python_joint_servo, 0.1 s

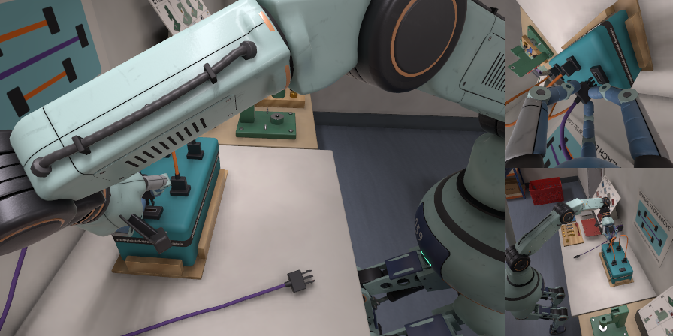R joints -27 52 49 -45 94 7, 576 124 171, 1 -73 -69, 89 33 -33, 23, tips 0 -24 146, 7 4 140, -23 13 147. Torso joints 187. Base. Camera 374 465 499, 6 -79 -61, -100 -7 0
arm.servo_j([-0.480, 0.900, 0.863, -0.792, 1.647, 0.119])
arm.gripper.move(0.023)
arm.move_thumb(0.000, -0.024, 0.146)
arm.move_index(0.007, 0.004, 0.140)
arm.move_middle(-0.023, 0.013, 0.147)
torso.move(0.187)
base.move(0.000, 0.000, 0.000)

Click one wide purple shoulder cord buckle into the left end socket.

arm.servo_j([-0.478, 0.857, 0.937, -0.771, 1.577, 0.070])
arm.gripper.move(0.007)
arm.move_thumb(0.001, -0.009, 0.140)
arm.move_index(0.003, 0.002, 0.138)
arm.move_middle(-0.004, -0.006, 0.135)
